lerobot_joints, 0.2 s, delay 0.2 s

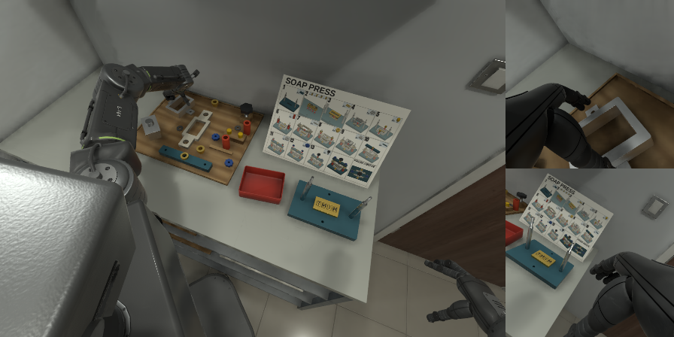R joints 62 54 -48 98 95 -68 -4, 542 -187 251, -10 26 -96, 72 68 12, 81, tips 13 -10 103, 18 89 104, 3 90 105, -11 90 102, -24 88 86. L joints 87 83 -127 52 71 -55 112, 310 795 59, 15 9 -98, 51 -86 0, 81, tips 13 11 103, 20 -89 104, 6 -90 106, -8 -34 56, -18 -33 50. Torso joints 789. Base. Camera 187 -57 753, 29 47 -83, 88 -47 4
{"right_j1.pos": 62.0, "right_j2.pos": 54.0, "right_j3.pos": -48.1, "right_j4.pos": 97.8, "right_j5.pos": 94.7, "right_j6.pos": -68.0, "right_j7.pos": -4.4, "right_grip.pos": 100, "right_thumb_x.pos": 12.6, "right_thumb_y.pos": -10.3, "right_thumb_z.pos": 103.3, "right_index_x.pos": 17.7, "right_index_y.pos": 89.0, "right_index_z.pos": 104.3, "right_middle_x.pos": 3.3, "right_middle_y.pos": 89.5, "right_middle_z.pos": 105.3, "right_ring_x.pos": -10.5, "right_ring_y.pos": 89.9, "right_ring_z.pos": 102.2, "right_little_x.pos": -23.6, "right_little_y.pos": 87.9, "right_little_z.pos": 85.7, "left_j1.pos": 87.4, "left_j2.pos": 82.6, "left_j3.pos": -126.9, "left_j4.pos": 52.3, "left_j5.pos": 71.0, "left_j6.pos": -54.5, "left_j7.pos": 112.4, "left_grip.pos": 100, "left_thumb_x.pos": 12.8, "left_thumb_y.pos": 10.9, "left_thumb_z.pos": 103.0, "left_index_x.pos": 20.3, "left_index_y.pos": -88.9, "left_index_z.pos": 104.4, "left_middle_x.pos": 5.7, "left_middle_y.pos": -89.5, "left_middle_z.pos": 105.5, "left_ring_x.pos": -8.4, "left_ring_y.pos": -34.1, "left_ring_z.pos": 55.5, "left_little_x.pos": -17.6, "left_little_y.pos": -33.2, "left_little_z.pos": 49.9, "t1.pos": 789.0, "forward.pos": 0.0, "left.pos": 0.0, "turn_left.pos": 0.0}

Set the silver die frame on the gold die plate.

{"right_j1.pos": 62.0, "right_j2.pos": 54.0, "right_j3.pos": -48.1, "right_j4.pos": 97.9, "right_j5.pos": 94.7, "right_j6.pos": -68.0, "right_j7.pos": -4.4, "right_grip.pos": 100, "right_thumb_x.pos": 12.5, "right_thumb_y.pos": -10.3, "right_thumb_z.pos": 103.3, "right_index_x.pos": 17.8, "right_index_y.pos": 89.0, "right_index_z.pos": 104.3, "right_middle_x.pos": 3.3, "right_middle_y.pos": 89.5, "right_middle_z.pos": 105.3, "right_ring_x.pos": -10.6, "right_ring_y.pos": 89.9, "right_ring_z.pos": 102.2, "right_little_x.pos": -23.7, "right_little_y.pos": 87.8, "right_little_z.pos": 85.8, "left_j1.pos": 81.4, "left_j2.pos": 79.1, "left_j3.pos": -127.9, "left_j4.pos": 48.3, "left_j5.pos": 76.0, "left_j6.pos": -50.1, "left_j7.pos": 113.1, "left_grip.pos": 100, "left_thumb_x.pos": 12.8, "left_thumb_y.pos": 6.9, "left_thumb_z.pos": 104.0, "left_index_x.pos": 20.3, "left_index_y.pos": -87.4, "left_index_z.pos": 105.0, "left_middle_x.pos": 5.6, "left_middle_y.pos": -88.1, "left_middle_z.pos": 105.5, "left_ring_x.pos": -8.4, "left_ring_y.pos": -34.1, "left_ring_z.pos": 55.7, "left_little_x.pos": -18.2, "left_little_y.pos": -33.3, "left_little_z.pos": 49.2, "t1.pos": 789.0, "forward.pos": 0.1, "left.pos": -0.2, "turn_left.pos": 0.0}
